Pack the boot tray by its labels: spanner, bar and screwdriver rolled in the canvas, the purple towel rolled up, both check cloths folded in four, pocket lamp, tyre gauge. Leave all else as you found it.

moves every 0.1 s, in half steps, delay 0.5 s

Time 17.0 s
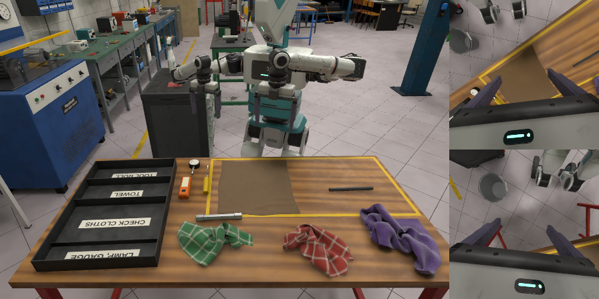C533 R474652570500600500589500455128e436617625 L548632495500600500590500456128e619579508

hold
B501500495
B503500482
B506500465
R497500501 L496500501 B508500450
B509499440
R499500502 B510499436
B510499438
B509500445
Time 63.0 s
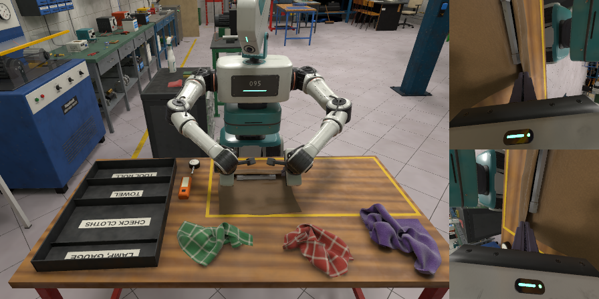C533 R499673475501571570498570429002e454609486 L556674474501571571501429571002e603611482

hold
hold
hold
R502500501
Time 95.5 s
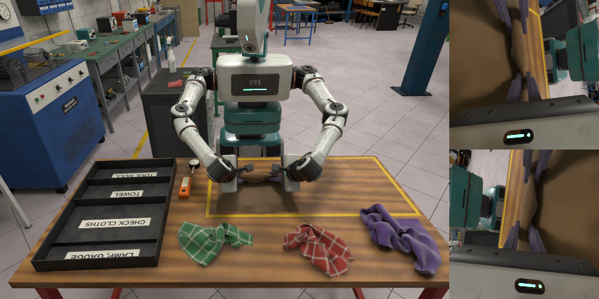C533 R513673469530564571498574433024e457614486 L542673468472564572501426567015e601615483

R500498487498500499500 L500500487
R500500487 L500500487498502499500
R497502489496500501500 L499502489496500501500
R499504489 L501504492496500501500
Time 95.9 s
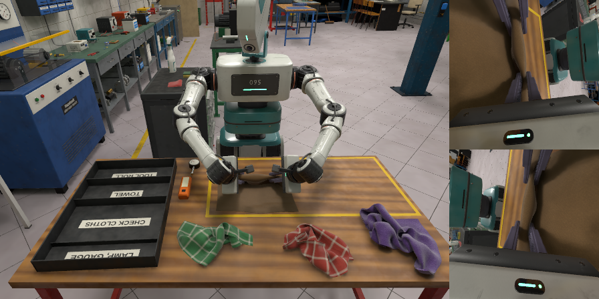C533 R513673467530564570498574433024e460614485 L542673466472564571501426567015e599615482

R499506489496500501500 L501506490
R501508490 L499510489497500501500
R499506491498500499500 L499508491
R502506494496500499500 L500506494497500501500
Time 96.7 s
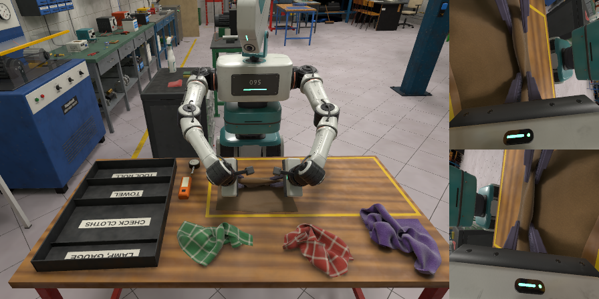C533 R513674462530568567498571430024e465614485 L542675461472567569501429570015e593615482

R499498502500500500514 L499498502498500499515
R499496504500500500512 L499496504498500499513
R500494506 L500494506498500499500
R500492506498500499518 L499494508498500499514
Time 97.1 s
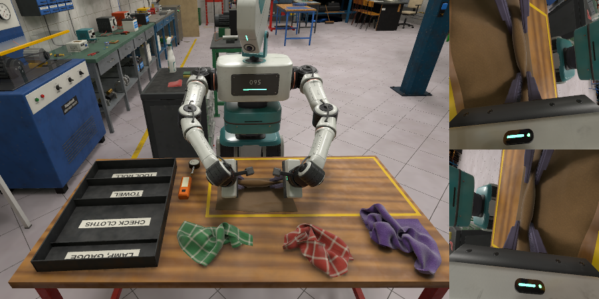C533 R513675461530569566498570428024e465614485 L542676460472568568502430571015e591616482

R500496506 L500498506498500499500
R500496506498500499509 L500496506498500499512
R501498504496500501500 L500496506494500498500
R501500503491500501504 L501500504492500499506
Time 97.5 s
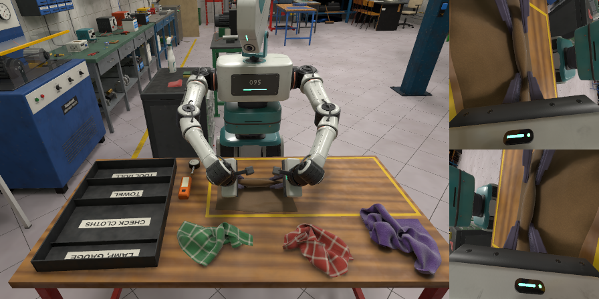C533 R513675462530569566498570428033e464614485 L542675461472568567502430572028e593615482

R499500502487500500500 L501500503487500500500
R498500499485500499503 L501500503483500501505
R501500498481500500500 L499498502480500502500e548476508
R501502498479500499504 L500500500480500502506
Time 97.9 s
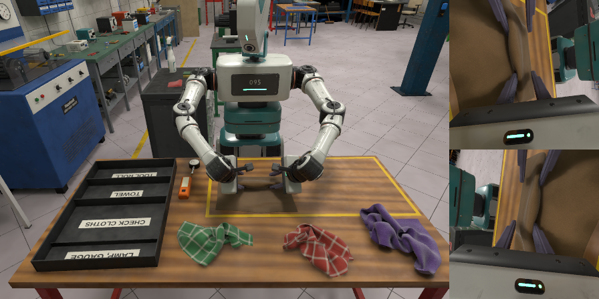C533 R513673463530570565498569427045e459613485 L542674462472570566501432573040e598614482

R498500499479500499500e461476510 L500498500480500502500
R501498498481502500500 L499498497481500500500
R502494494483500501500 L500492494481500500500
R499490491483500501500 L501488492483500501500
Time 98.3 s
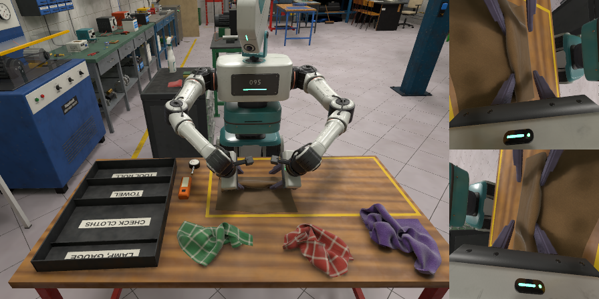C533 R513673463530575559498562421052e453610486 L542674463473576559501439579050e606611483

R500484487483500501500 L500484487483500501500
R499478485483500501500 L499478485483500501500
R501476484484500499500 L499476483483500501500
R499480485484500499500 L499478485485500501500
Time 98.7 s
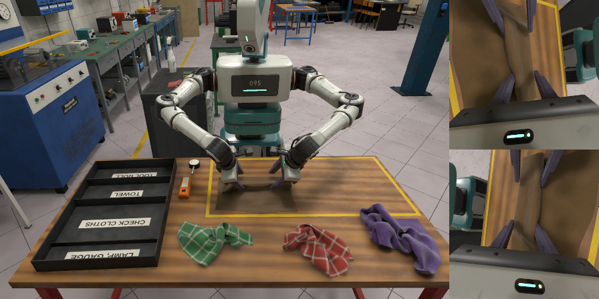C533 R513673463530584545497547412056e444605489 L542674463472585545502454589056e614607484

R498482487485500499500 L498482487487500502500
R499486489487500500500 L499488489487500500500
hold
hold
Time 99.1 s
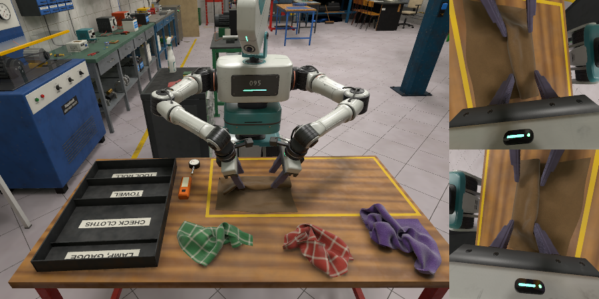C533 R513669460529590533498535406056e440601490 L542670460472590533502466594056e618603486

hold
L500500500
R500500500500500500487 L500500500500500500487
R501502492 L498502493
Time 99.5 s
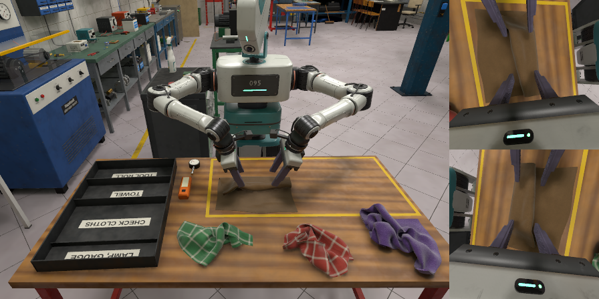C533 R513666458530593523498525403056e437598492 L542666457472593524502476597056e621599487

R501504484500500500475 L498504487502500501475
R501508477 L500506481
R499508470502500501477 L501508477502500501488e487500496
R500510468 L500508475
R501512471500500500489 L500510475502500501489
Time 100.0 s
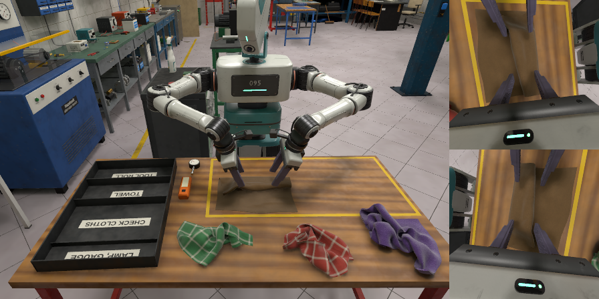C533 R513666458530593523498525403056e437598492 L542666457472593524502476597056e621599487

R501512477 L502514482
R502510482 L500514487
R501514490 L501514492
R499518496 L499516496
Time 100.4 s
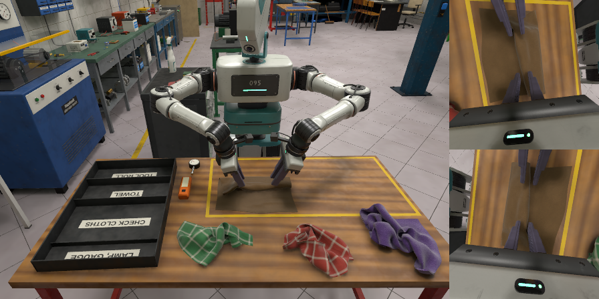C533 R513667453530592524498526403019e441599490 L542668454471592525502474597019e618600486

R499522497 L498520499
R501524498 L498524499
R500524500 L500524500
R500522500 L502522501500500500504
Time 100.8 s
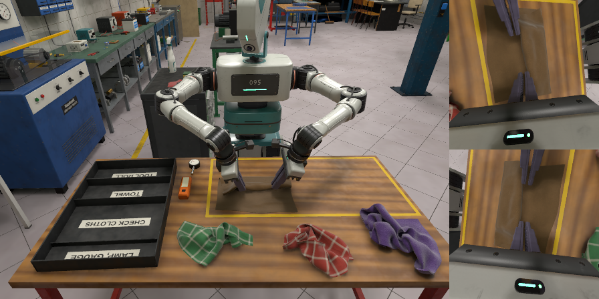C533 R513670447530592525498526404006e445601488 L542670449471592526502473596006e615602485

R500518500 L502518501500500500504
R500512500 L501514498500500500504
R500506500 L500508500500500500504
L500502500500500500497
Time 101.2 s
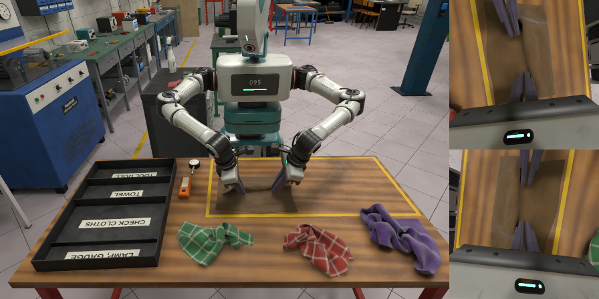C533 R513674447529592524498526404006e446603488 L541674449471592526502474596006e614604484

hold
hold
L500502500500498500504
L500502500
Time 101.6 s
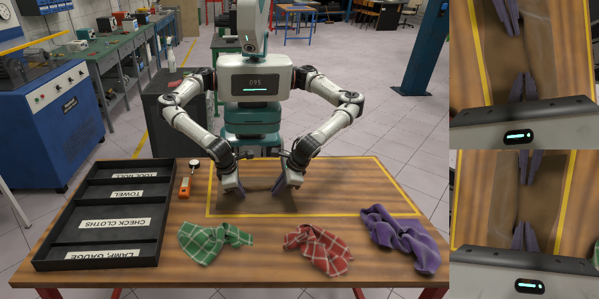C533 R513678447530592524498526403006e446605488 L542678449471592526502473596010e614606484

hold
hold
R500502500497500501504 L500502500496502499505
R499504502496500501507 L500502500494502500508
